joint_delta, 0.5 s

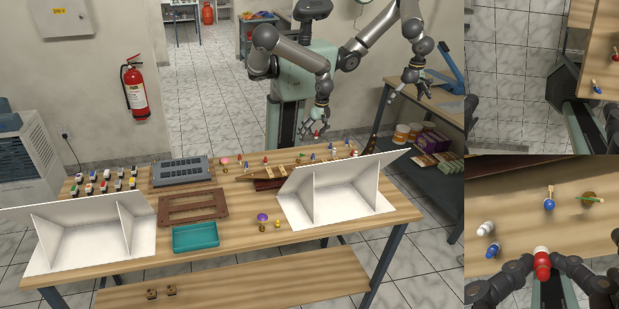R joints 130 14 -116 127 -56 23 -61, 374 -36 124, 0 -1 -100, -13 -99 1, 11, tips 0 -15 145, 23 78 145, 0 14 147, -23 78 145. L joints -7 142 17 121 -61 45 -125, 418 344 266, 0 0 -100, 0 -100 0, 126, tips 0 76 145, 23 -102 129, 0 -74 147, -23 -102 129. Torso joints 679. Base. Camera 1442 -634 850, -80 15 -58, 20 98 -3

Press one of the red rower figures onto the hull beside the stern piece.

R501450460355497561357489t500519491i500500500m500471485r500500500 L500500500501500499500500t500500500i500499499r500499499 B500500500
